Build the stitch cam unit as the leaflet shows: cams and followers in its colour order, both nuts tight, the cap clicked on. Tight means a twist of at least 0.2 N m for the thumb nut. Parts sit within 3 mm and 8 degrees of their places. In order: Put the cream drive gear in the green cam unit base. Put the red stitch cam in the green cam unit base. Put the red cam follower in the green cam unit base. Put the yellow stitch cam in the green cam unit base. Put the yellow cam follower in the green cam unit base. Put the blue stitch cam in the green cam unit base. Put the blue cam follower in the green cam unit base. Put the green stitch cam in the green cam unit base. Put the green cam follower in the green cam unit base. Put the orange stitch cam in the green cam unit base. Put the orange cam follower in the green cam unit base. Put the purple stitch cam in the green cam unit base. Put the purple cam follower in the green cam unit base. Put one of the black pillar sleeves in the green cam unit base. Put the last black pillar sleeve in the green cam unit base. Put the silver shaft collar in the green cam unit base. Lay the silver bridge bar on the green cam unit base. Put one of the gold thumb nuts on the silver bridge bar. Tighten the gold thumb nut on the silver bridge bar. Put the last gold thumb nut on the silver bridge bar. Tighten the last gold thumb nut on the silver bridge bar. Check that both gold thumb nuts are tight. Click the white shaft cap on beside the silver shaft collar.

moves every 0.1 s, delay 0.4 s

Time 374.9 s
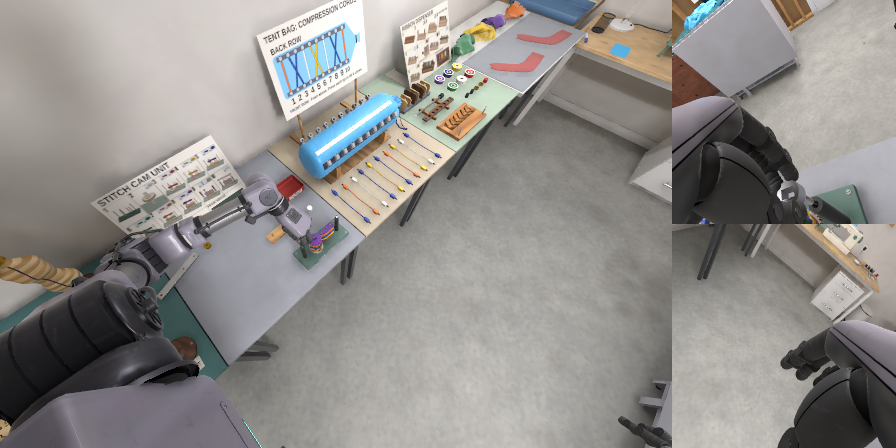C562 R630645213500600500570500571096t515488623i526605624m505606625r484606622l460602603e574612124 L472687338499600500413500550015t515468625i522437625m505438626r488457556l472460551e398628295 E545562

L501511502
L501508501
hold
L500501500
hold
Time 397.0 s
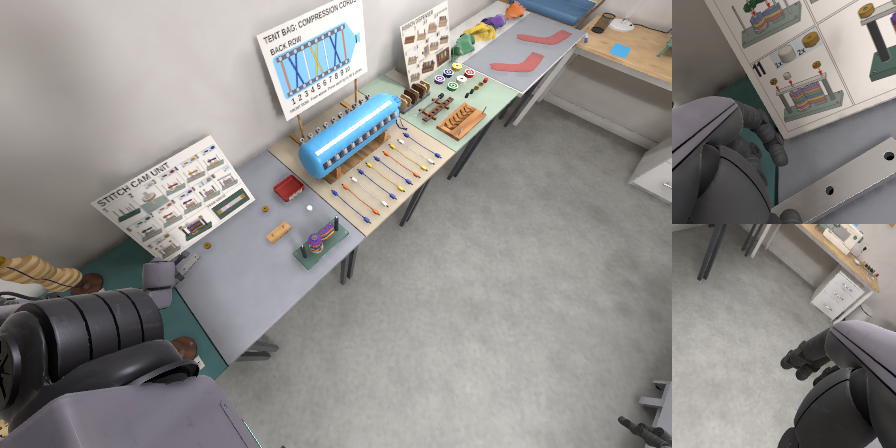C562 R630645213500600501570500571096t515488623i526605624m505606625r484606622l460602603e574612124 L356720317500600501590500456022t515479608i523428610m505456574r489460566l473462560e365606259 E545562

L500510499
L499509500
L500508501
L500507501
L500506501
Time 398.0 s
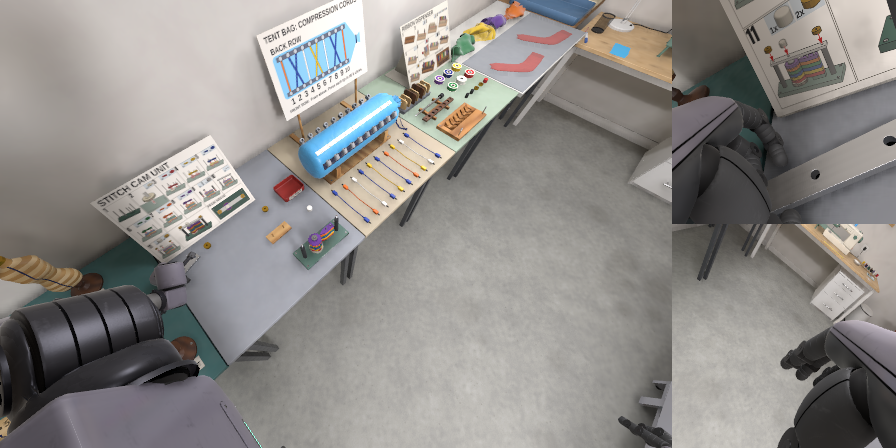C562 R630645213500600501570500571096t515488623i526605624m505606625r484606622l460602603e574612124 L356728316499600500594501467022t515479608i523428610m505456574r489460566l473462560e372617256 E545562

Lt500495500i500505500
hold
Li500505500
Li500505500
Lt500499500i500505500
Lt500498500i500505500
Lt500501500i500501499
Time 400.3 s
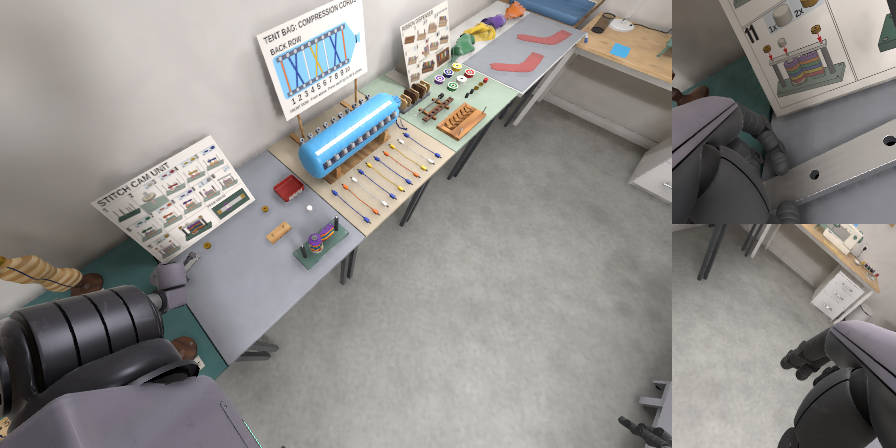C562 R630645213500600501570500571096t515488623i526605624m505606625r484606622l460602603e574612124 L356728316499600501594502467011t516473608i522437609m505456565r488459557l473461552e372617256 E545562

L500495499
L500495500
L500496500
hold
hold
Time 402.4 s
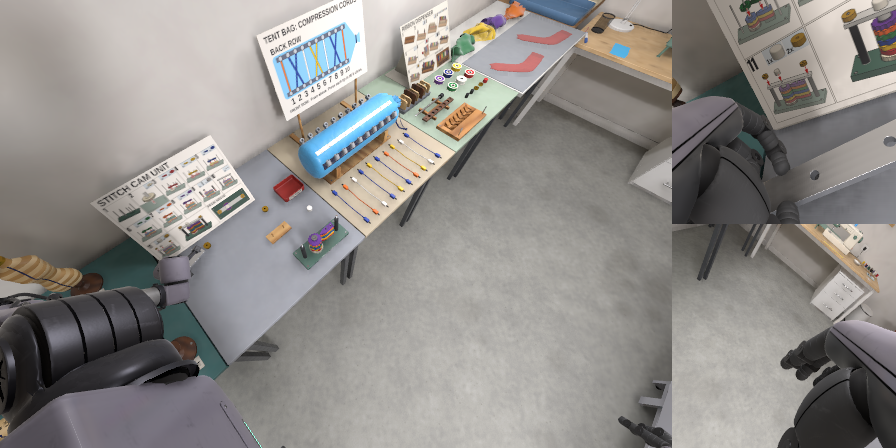C562 R630645213500600501570500571096t515488623i526605624m505606625r484606622l460602603e574612124 L365719319499600501593502464012t515473608i522437609m505455563r488458556l472460551e368611259 E545562

hold
hold
L506498502500502500500
L513496504500504500500
L521494506500507500500
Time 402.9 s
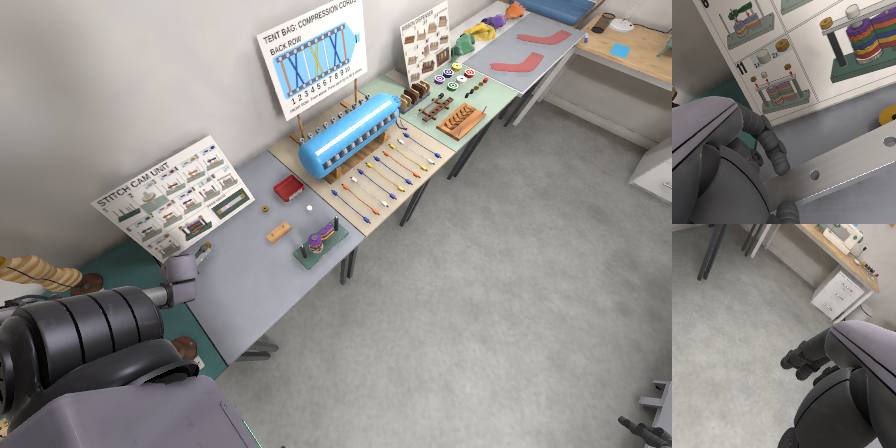C562 R630645213500600501570500571096t515488623i526605624m505606625r484606622l460602603e574612124 L369719320499600501593502463012t515473608i522437609m505455563r488458556l472460551e368612259 E545562

L525494507500508500500
L528493508500509500500
L528493508500509500500
L528492507500509499500
L529492508500510499500
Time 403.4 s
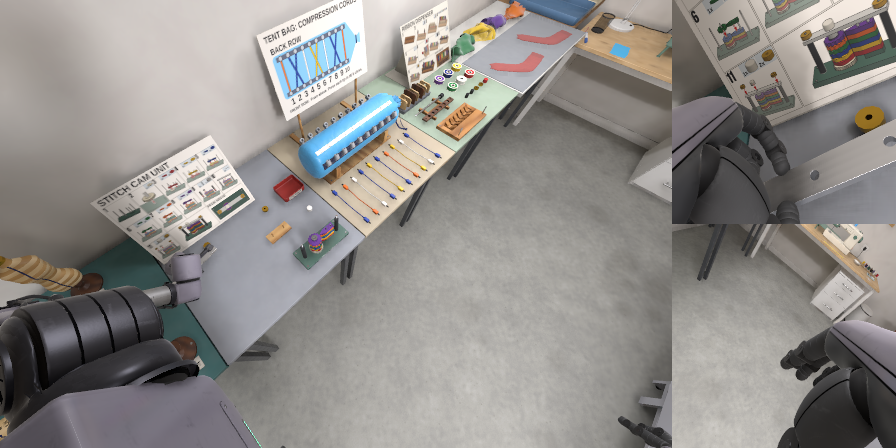C562 R630645213500600501570500571096t515488623i526605624m505606625r484606622l460602603e574612124 L375717322499600501590502456012t515473608i522437609m505455563r488458556l472460551e369613259 E545562

L529492508500510500500
L528493508500509500500
L528493508500509500500
L527492509500510500500
L524492508501512500500
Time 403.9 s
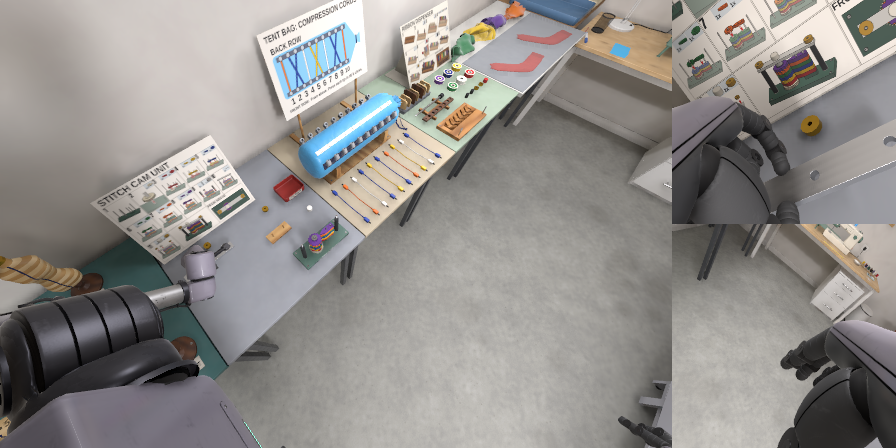C562 R630645213500600501570500571096t515488623i526605624m505606625r484606622l460602603e574612124 L389713326499600501581501442012t515473608i522437609m505455563r488458556l472460551e371616258 E545562

L520492506501514500500
L517492504500515499500
L516491504500516499500
L516490503500517500500
L517491503500517500500
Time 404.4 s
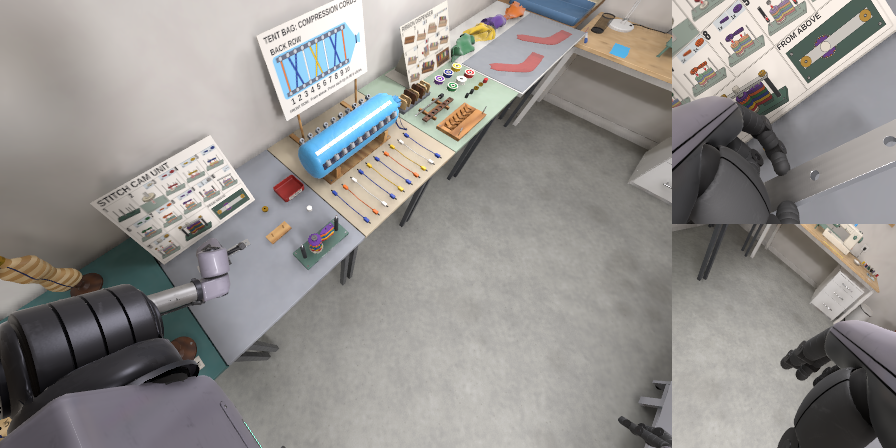C562 R630645213500600501570500571096t515488623i526605624m505606625r484606622l460602603e574612124 L403710330499600502569502428012t515473608i522437609m505455563r488458556l472460551e374621257 E545562

L516491505500516500500
L516491506500516500500
L516491505500517500500
L517491504500517499500
L516491504500516499500
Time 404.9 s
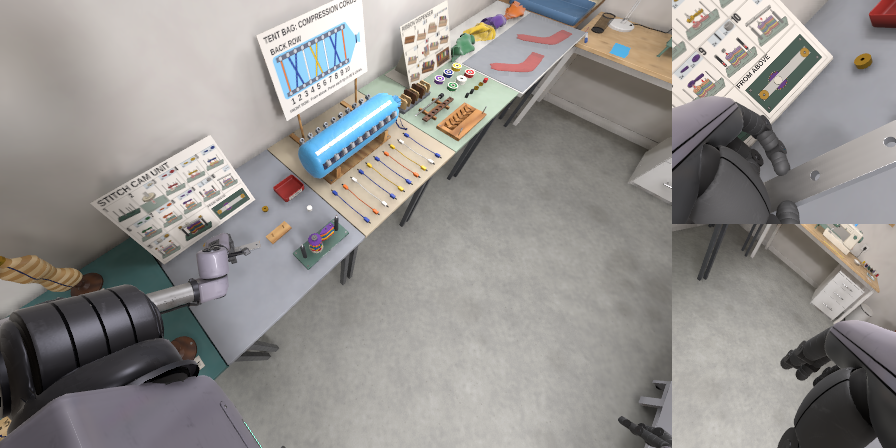C562 R630645213500600501570500571096t515488623i526605624m505606625r484606622l460602603e574612124 L411705332500600502546502411012t515473608i522438609m505455563r488458556l472460551e372618258 E545562

L516490505500516499500
L516491504500516500500
L517491504500517500500
L517492504500517500500
L517491505500517500500
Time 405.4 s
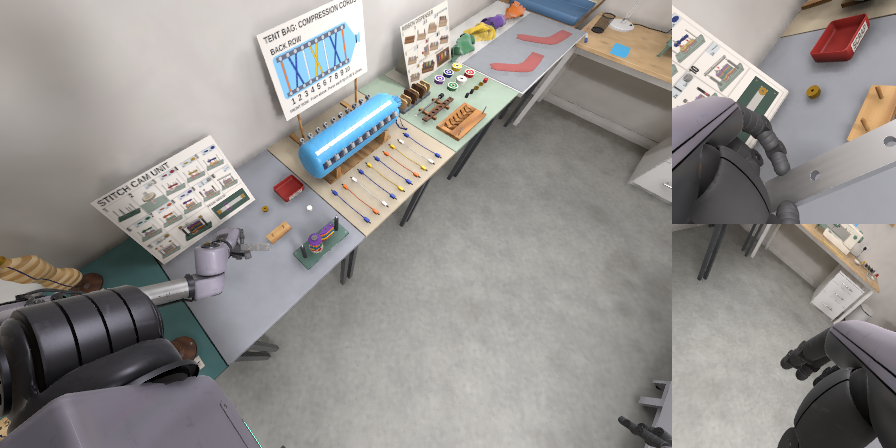C562 R630645213500600501570500571096t515488623i526605624m505606625r484606622l460602603e574612124 L421700335500600502515502401012t515473608i522438609m505455563r488458556l472460551e369613263 E545562

L517491504500516499500
L517491504500516499500
L517492504500517500500
L517493504500517500500
L516494504500516500500
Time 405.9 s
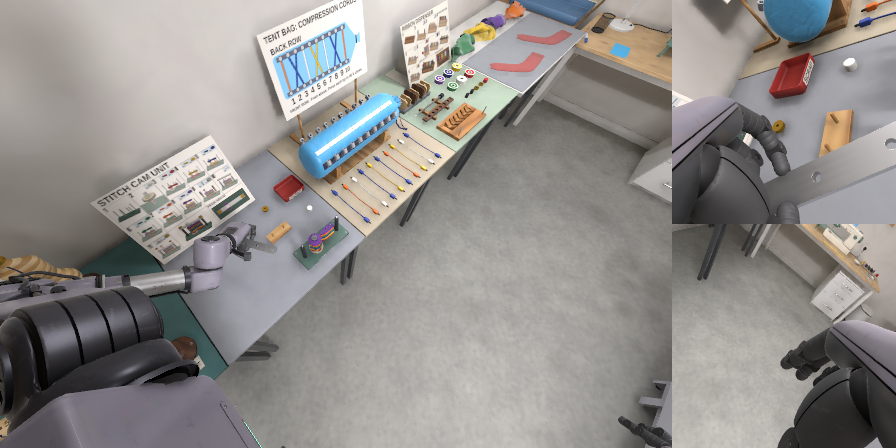C562 R630645213500600501570500571096t515488623i526605624m505606625r484606622l460602603e574612124 L428696337500600502488502401012t515473608i522438609m505455563r488458556l472460551e368609268 E545562

L515495505499516500500
L515497504499516499500
L515498504500517499500
L514499503500517500500
L514498504500515500500
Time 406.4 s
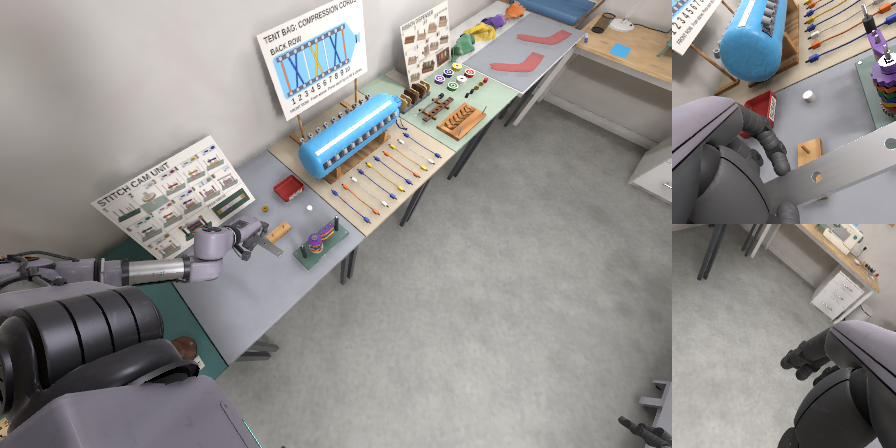C562 R630645213500600501570500571096t515488623i526605624m505606625r484606622l460602603e574612124 L437692339501600501457501410012t515473608i522438609m505455563r488458556l472460551e367604278 E545562

L513498503500514500500
L513499504500514500500
L512499504500513500500
L512499503500512500500
L511499503500512500500
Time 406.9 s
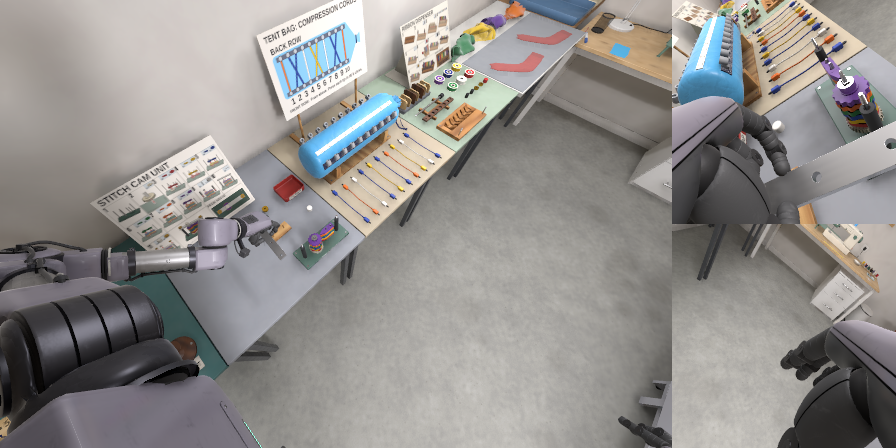C562 R630645213500600500570500571096t515488623i526605624m505606625r484606622l460602603e574612124 L445692341501600501434501425012t515473608i522438609m505455563r488458556l472460551e369604282 E545562

L510499503500512500500
L510498503500513500500
L510498503500513500500
L511498503500512500500
L511499503500512500500
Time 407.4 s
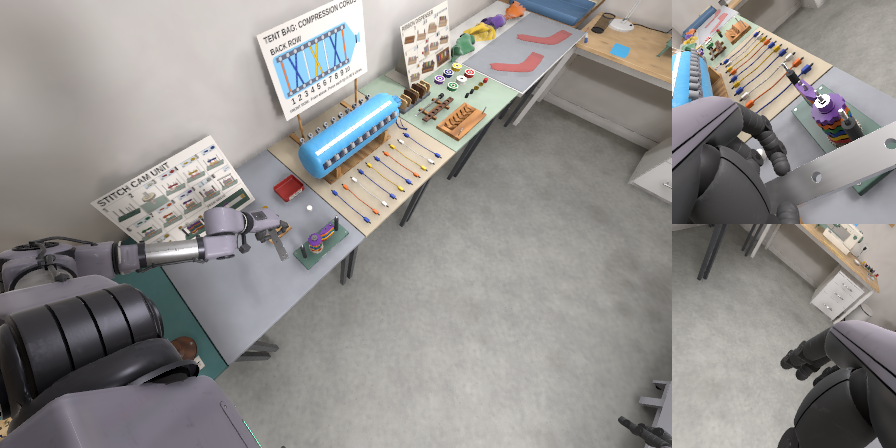C562 R630645213500600500570500571096t515488623i526605624m505606625r484606622l460602603e574612124 L450691343502600500420501440012t515473608i522438609m505455563r488458556l472460551e371607284 E545562

L511499503500512500500
L512498504500513500500
L512498504500513500500
L512498503500514500500
L513498503500515500500t500493497i499506498r500499499l500499499
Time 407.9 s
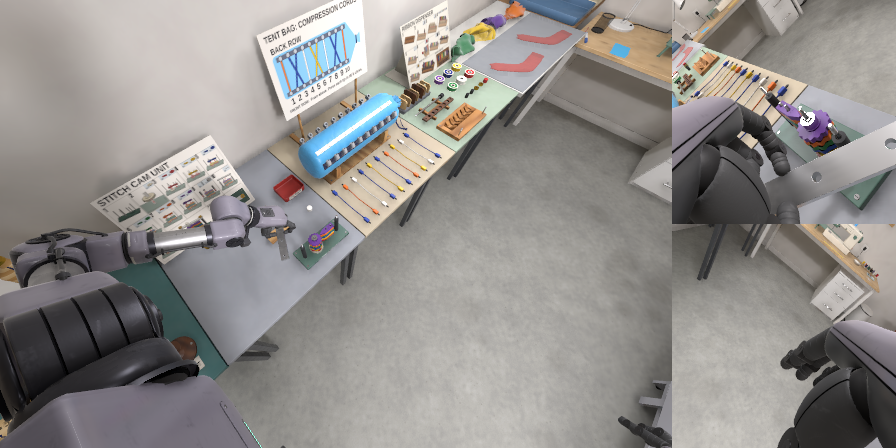C562 R630645213500600500570500571096t515488623i526605624m505606625r484606622l460602603e574612124 L455691344502600500409502459012t515473608i522438609m505455563r488458556l472460551e374608288 E545562

L515497504500516500500
L515498504500516500500
L515498504500516500500
L515499504499516500500
L516499504500517501500
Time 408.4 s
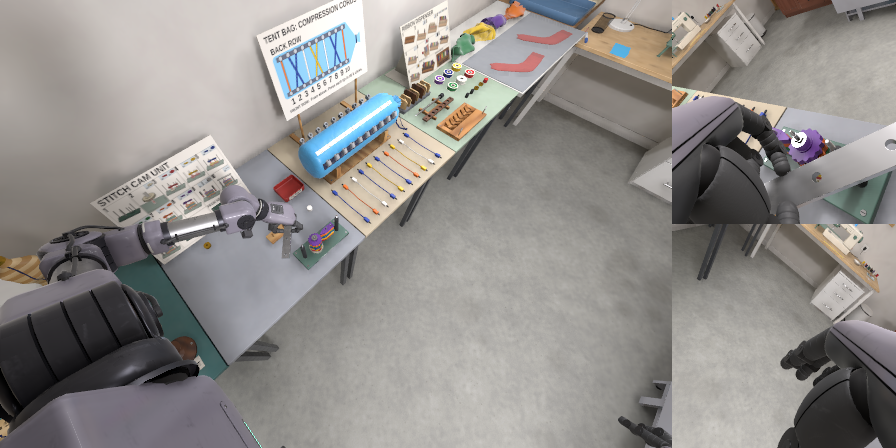C562 R630645213500600500570500571096t515488623i526605624m505606625r484606622l460602603e574612124 L462690346502600500402502482012t515473608i522438610m505455563r488457556l472460551e380613292 E545562

L518500504500517501500
L520501504500517501500
L521501503500516501500
L522501503501516501500
L523501503501517501500
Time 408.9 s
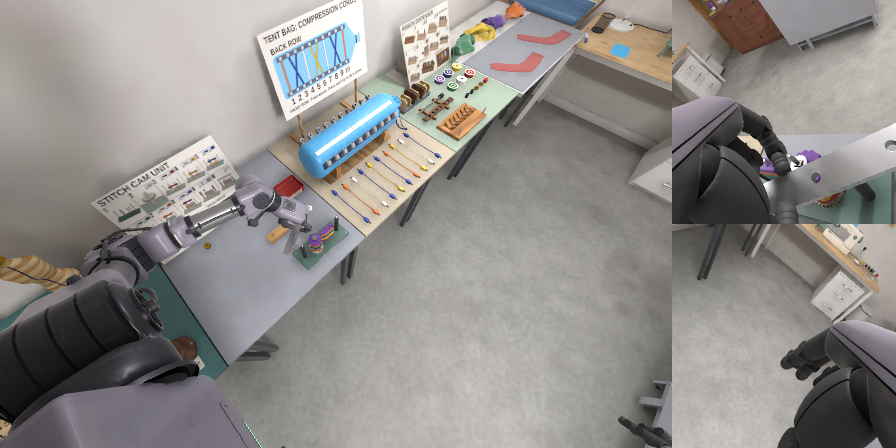C562 R630646213500600500570500571096t515488623i526605624m505606625r484606622l460602603e574612124 L470690348501600500401501512011t514473608i522438610m505455563r488457555l472459550e391623295 E545562

L522501504501516501500
L522501504500516501500
L519501503500515501500
L514504502500511501500
L507507501501505501500
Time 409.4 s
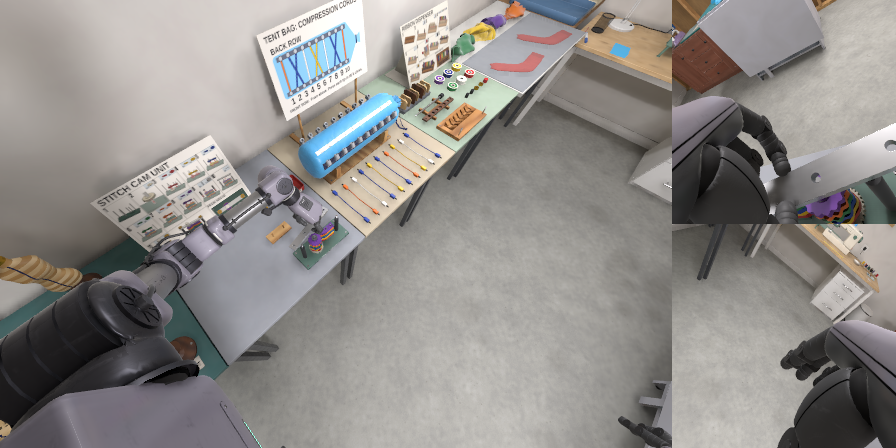C562 R630646213500600500570500571096t515488623i526605624m505606625r484606622l460602603e574612124 L481690350500600500409500541011t514473608i522438610m505455563r488457555l472459550e411634297 E545562

L502507500
L501505500
L500502500500500500500
L500501500
hold
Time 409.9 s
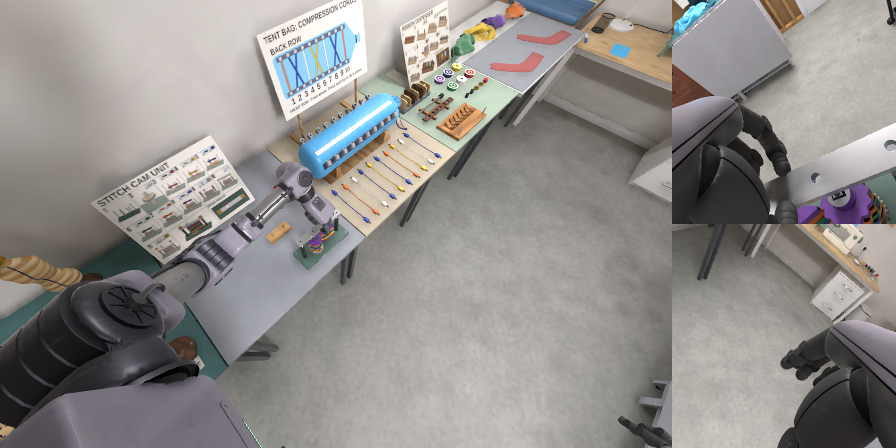C562 R630645213500600500570500571096t515488623i526605624m505606625r484606622l460602603e574612124 L488693351499600501418498557011t514473608i522438610m505455563r488457555l472459550e428639299 E545562

hold
L500501500502500501500t502494498
L500502500503499502500
L501504499504499502500
L501504499504499502500
hold
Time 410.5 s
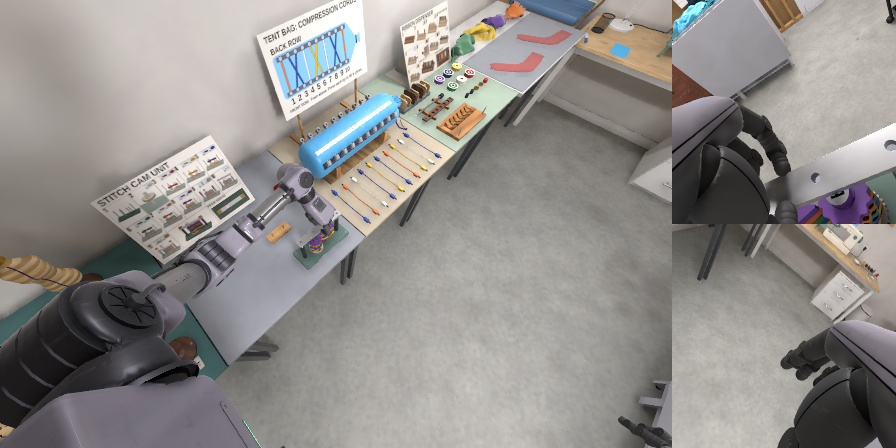C562 R630645213500600501570500571096t515488623i526605624m505606625r484606622l460602603e574612124 L488694351499600501418498557011t514473608i522438610m505455563r488457555l472459550e428639299 E545562

hold
hold
hold
L500500500501501501500
hold
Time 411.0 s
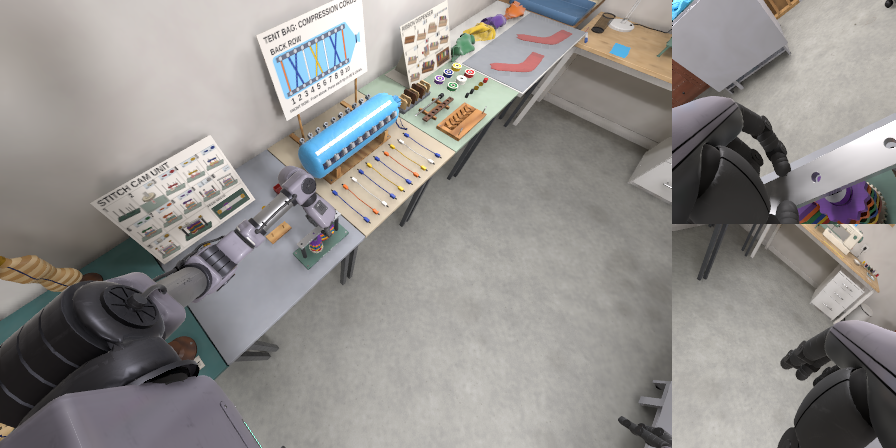C562 R630645213500600500570500571096t515488623i526605624m505606625r484606622l460602603e574612124 L488695351496600507417493555011t515473608i522438610m505455563r488457555l472459550e429640296 E545562

hold
L500499500500501500500
L501499500500501501500
hold
hold
L499500500
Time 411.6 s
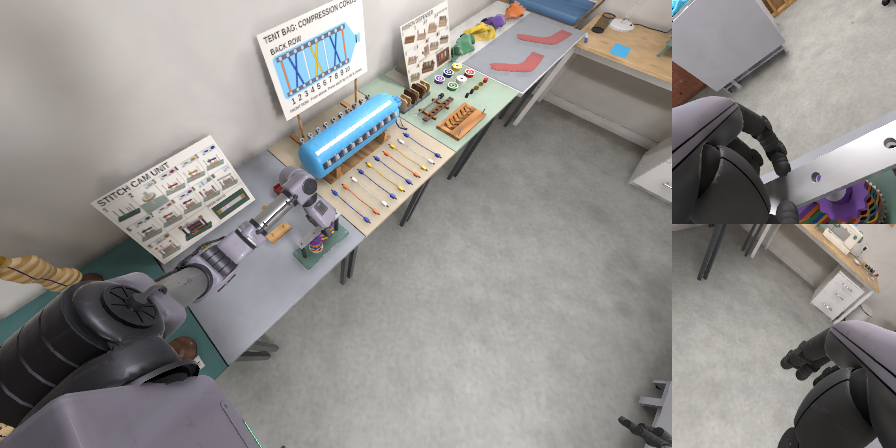C562 R630645213500600501570500571096t515488623i526605624m505606625r484606622l460602603e574612124 L488695351495600508418492556011t515473608i522438610m505455563r488457555l472459550e429641296 E545562

hold
hold
L500501500
L500502500
L500503500
L499503500
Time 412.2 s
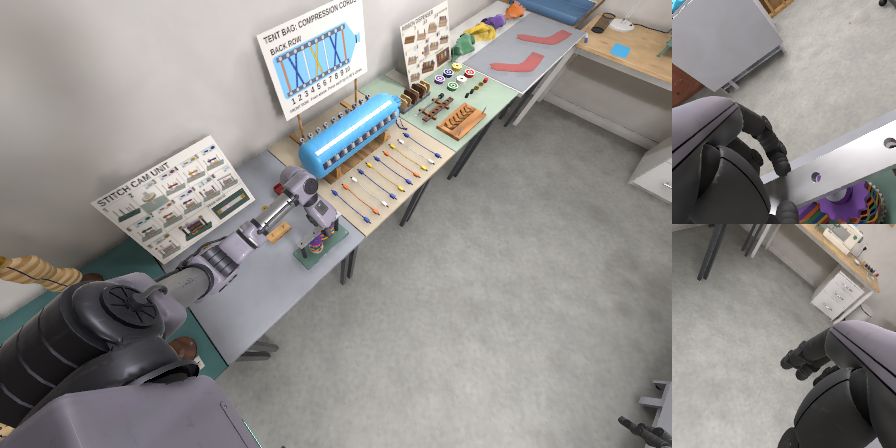C562 R630645213500600501570500571096t515488623i526605624m505606625r484606622l460602603e574612124 L488695351494600508418491557011t515473608i522438610m505455563r488457555l472459550e430641296 E545562

hold
L499502500
L500502500
L500502500
L500501500
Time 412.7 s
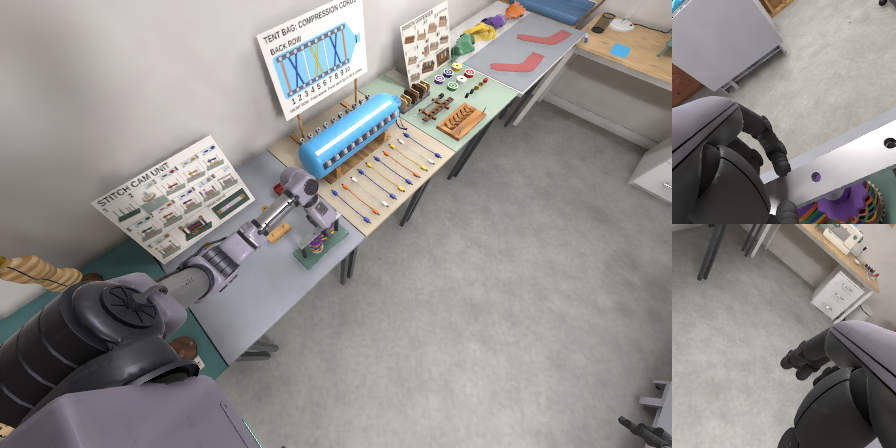C562 R630645213500600501570500571096t515488623i526605624m505606625r484606622l460602603e574612124 L488697351494600508418491557011t515473608i522438610m505455563r488457555l472459550e430641296 E545562

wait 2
L501501500
L501503500
L501504499
L500504499
L500504499
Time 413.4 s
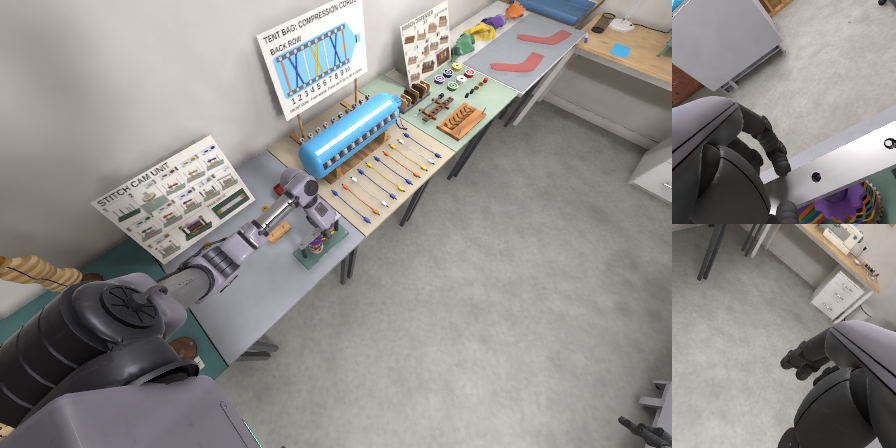C562 R630645213500600501570500571096t515488623i526605624m505606625r484606622l460602603e574612124 L488698351494600508418491557011t515473608i522438610m505455563r488457555l472459550e431641296 E545562

L500504500
L500504500
L500504500
L500504500
L500504500
